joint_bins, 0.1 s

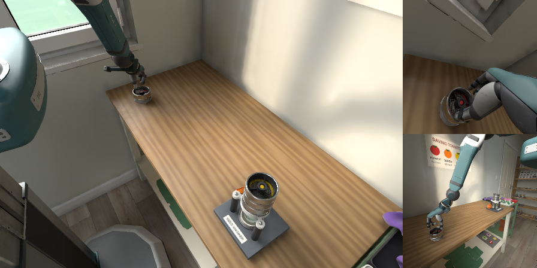R joints -55 88 70 -15 0, 404 518 75, 0 0 -100, 58 82 0, 42, tips 15 11 126, 15 87 128, 5 49 100. Torso joints 938. Camera 259 -436 718, 30 62 -72, 90 -43 0

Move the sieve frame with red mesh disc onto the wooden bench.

128 128 128 128 128 255 128 126 127 129 130 127 128 136 129 128
